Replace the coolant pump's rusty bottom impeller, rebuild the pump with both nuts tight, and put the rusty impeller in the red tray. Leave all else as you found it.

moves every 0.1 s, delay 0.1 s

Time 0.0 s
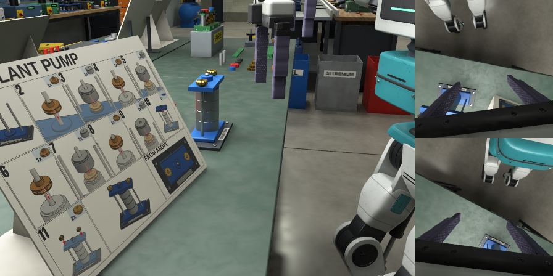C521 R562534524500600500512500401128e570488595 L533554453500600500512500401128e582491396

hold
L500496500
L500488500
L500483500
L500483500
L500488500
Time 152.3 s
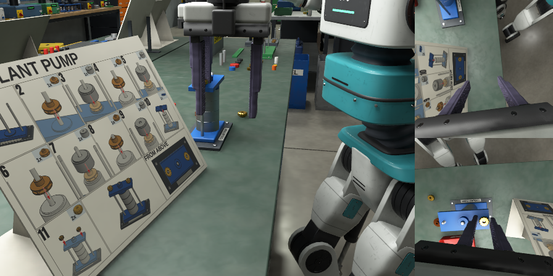C521 R498556475500600500478500402035e515498548 L509553409500600500598500478076e572490367

R500501500500446501500
R500500500500446501500
R500500500501445500500
R500500500501449500500
R500500500500469500500
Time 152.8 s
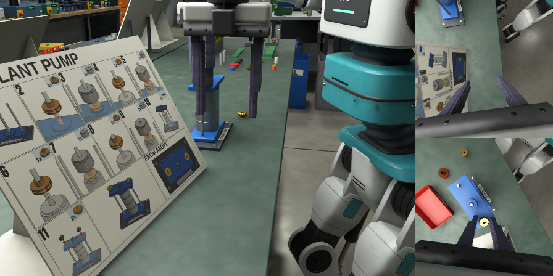C521 R498556475500600500572500431035e515500547 L509553409500600500598500478076e572490367

R500500500
R500500500500499500500
hold
R500500500500500500465
hold
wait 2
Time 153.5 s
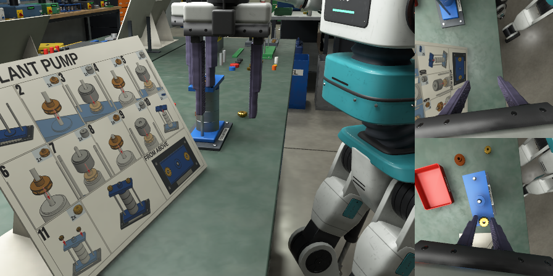C521 R498556475500600500584500445035e515500548 L509553409500600500598500478076e572490367

hold
hold
R499500500500504500500
R499500500500523500500
R499500500500543500500
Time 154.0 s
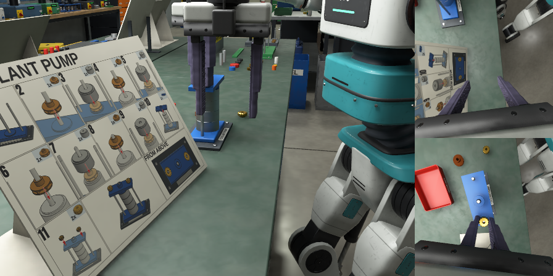C521 R499556475500600500575500433026e515500547 L509553409500600500598500478076e572490367

R499500500500553500500
R499500500500555500500
R499500500500555500500
R499500500500555500500
R499500501500555500500e502491501
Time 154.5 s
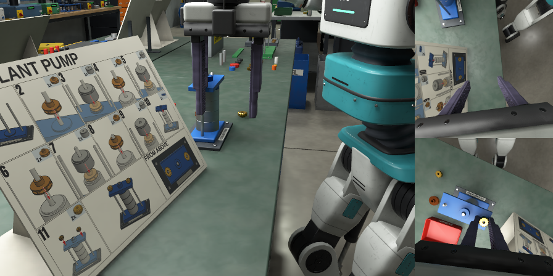C521 R499556475500600500483500402026e515498547 L509553409500600500598500478076e572490367

R499500501500555500500
R499500501500555500500
R499500501500555500500
R500500501500555500500
R500500501500555500500
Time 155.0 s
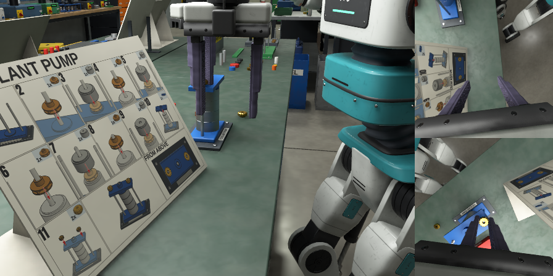C521 R499556475500600500406500465026e516495547 L509553409500600500598500478076e572490367

R500500501500554499500
R500500501500554499500
R500500501500555500500
R500500501500555500500
R500500501500554500500
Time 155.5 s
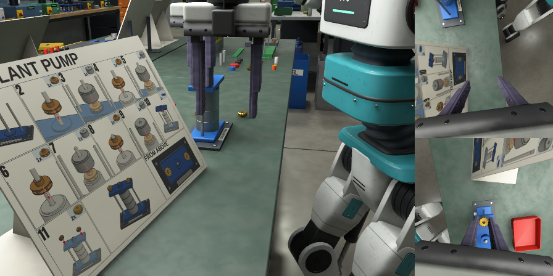C521 R498556475500600500422500562026e517492548 L509553409500600500598500478076e572490367

R500500501500554500500e503490501
R500500501500555500500
R500500501500555500500
R500500500500554500500
R500500500499554500500
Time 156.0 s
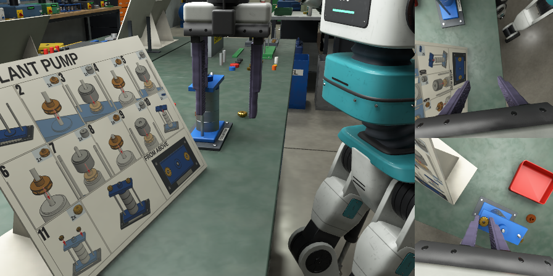C521 R498557475500600500514500599026e518487547 L509553409500600500598500478076e572490367

R500500500499554500500
R500500500500554500500e504489499
R500500500500554500500
R500500500500551500500
R500500500500532500500
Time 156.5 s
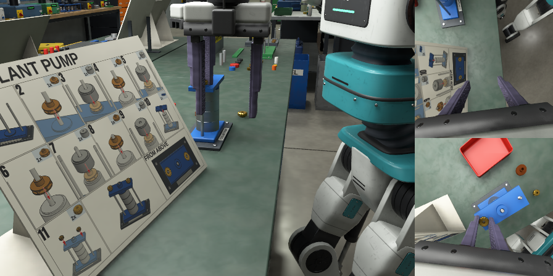C521 R498557475500600500591500541026e520482547 L509553409500600500598500478076e572490367

hold
hold
hold
R500500500499500500514
hold
R500500500500500500500
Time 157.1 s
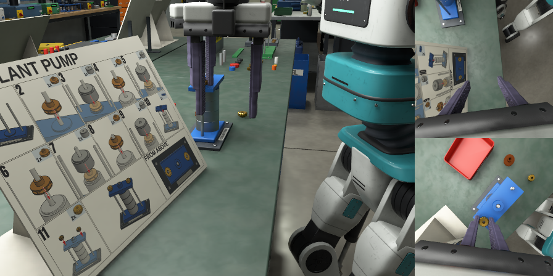C521 R498557475500600499595500532026e520482547 L509553409500600500598500478076e572490367

hold
hold
hold
R500495500500495500500
R500486500500486500500
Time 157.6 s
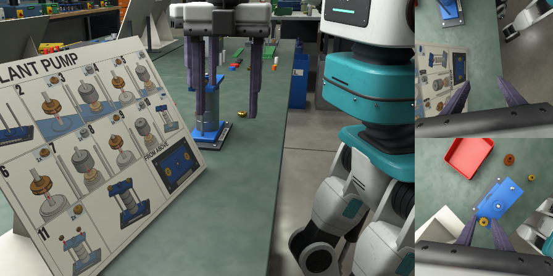C521 R498556475500600500594500533040e521481547 L509553409500600500598500478076e572490367

R503481505500474500500
R508481514500463500500
R514487526500457500500
R520496538500455500500
R524502546500455500500
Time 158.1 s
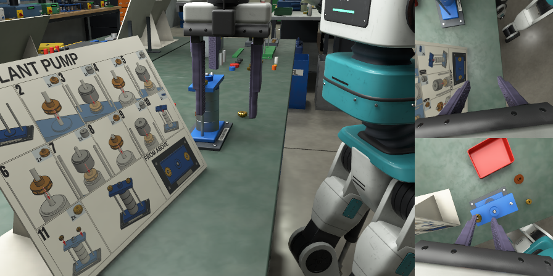C521 R503548483500600499558501582040e522481560 L509553409500600500598500478076e572490367

R526503548500455500500e510507550
R527504547501455500500
R526505547501455500500
R524512545501455499500
R521525539501455499500
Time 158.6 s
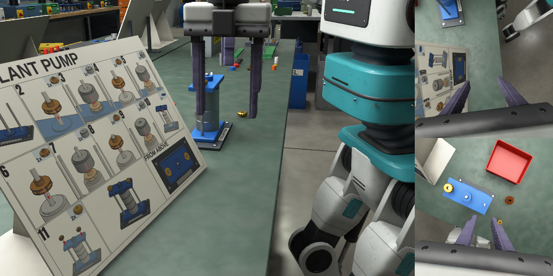C521 R517551509499600499475501597040e529488587 L509553409500600500598500478076e572490367

R517537531501455499500
R514546524501455499500e509526522
R511549519501455500500e508524518
R510549517501455500500e507526515
R508542514500460500500e507522511
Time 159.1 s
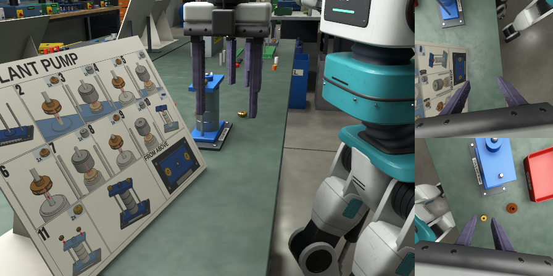C521 R525573524500600500410500544040e534503599 L509553409500600500598500478076e572490367

R505530510500469500500e506513509
R503517505500480500500
hold
R500501500
R499500500500500500500
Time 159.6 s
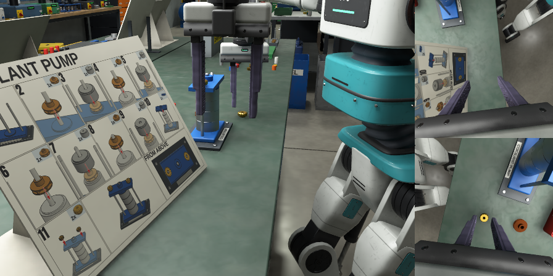C521 R527585527500600500400500505040e535507602 L509553409500600500598500478076e572490367

hold
hold
hold
R500507500
R500514500
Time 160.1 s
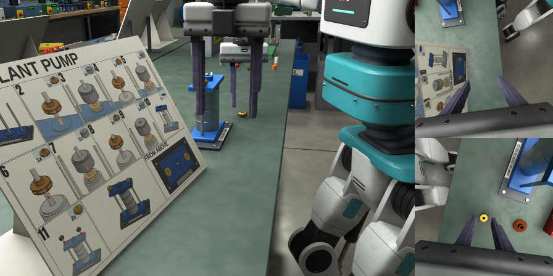C521 R527586528500600500400500505040e535508601 L509553409500600500598500478076e572490367

R500517500
R500515501
R500509500
hold
hold
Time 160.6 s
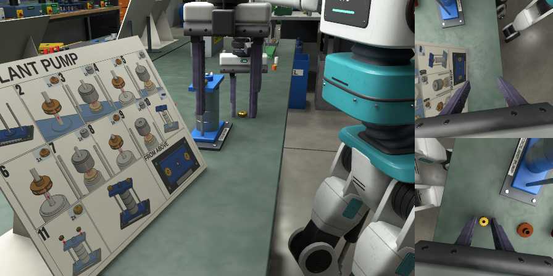C521 R527592527500600500400500505040e535510601 L509553409500600500598500478076e572490367

hold
R500500500500500500460
hold
hold
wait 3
R500496500
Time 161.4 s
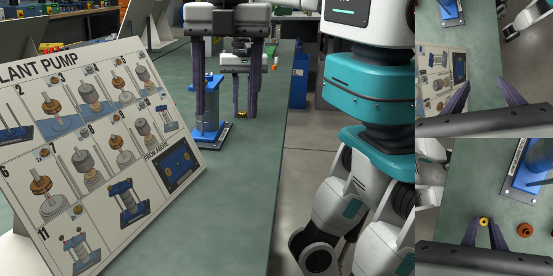C521 R527592527500600500400500505026e535510601 L509553409500600500598500478076e572490367

R500490500
R499481499500494500500
R497471497500484500500
R494463494500472500500
R492461491500460500500
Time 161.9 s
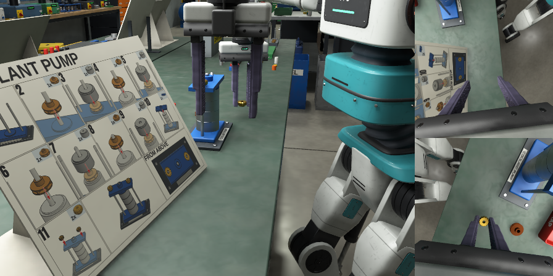C521 R525579526500600500402500481026e535505601 L509553409500600500598500478076e572490367

R490460489501452500500e492481487
R488459487501450500500e491481486
R488460486500450500500e492482485
R487461485500450500500
R484466482500450500500
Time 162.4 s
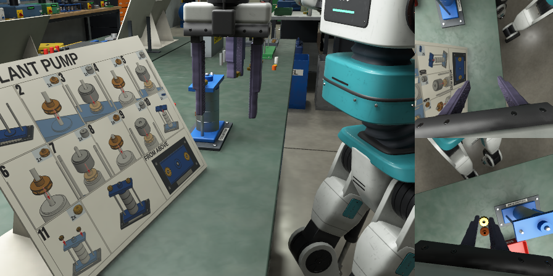C521 R519557519500600500457500410026e530496593 L509553409500600500598500478076e572490367

R479474476500450500500
R475484472500450500500
R473493471500450501500e483500467
R478499475500450501500e487501473
R485501483500450501500e492504484
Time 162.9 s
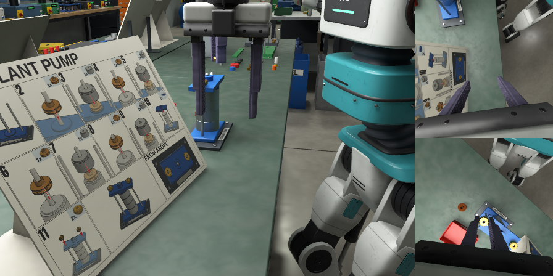C521 R507549505501600501549500413026e522495577 L509553409500600500598500478076e572490367

R491505491499455501500e495507492
R496510497499466501500
R499509500500479501500
R500505500500491501500
hold
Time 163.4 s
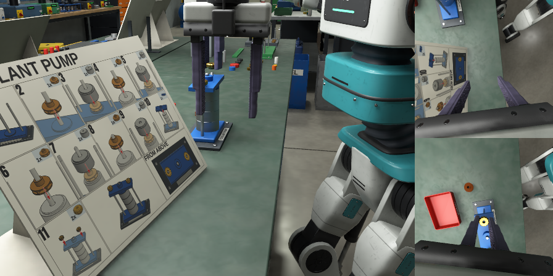C521 R504553502500600500587500451026e520498575 L509553409500600500598500478076e572489367

hold
hold
R500502500
R500505500
R500508500
R500507501500503500500
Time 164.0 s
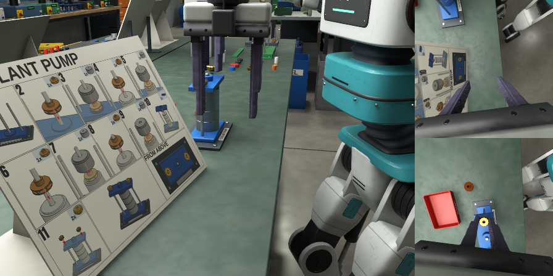C521 R504555502500600500587500450026e520499575 L509553409500600500598500478076e572490367

R500504501500523500500
R500502501501544500500
R500501501500553499500e502493501
R500501501500555499500
R500501501501555499500
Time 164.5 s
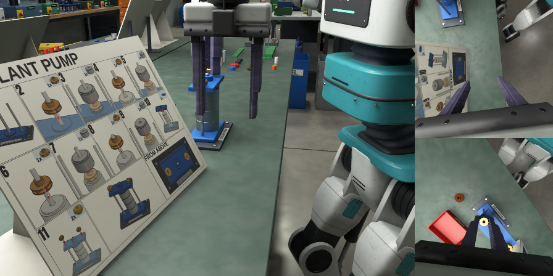C521 R505555502500600500529500404026e521497575 L509553409500600500598500478076e572490367

R500501501500555499500
R500501501500555500500
R500501501500555500500e502491499
R500501501500555500500
R500501501500555500500
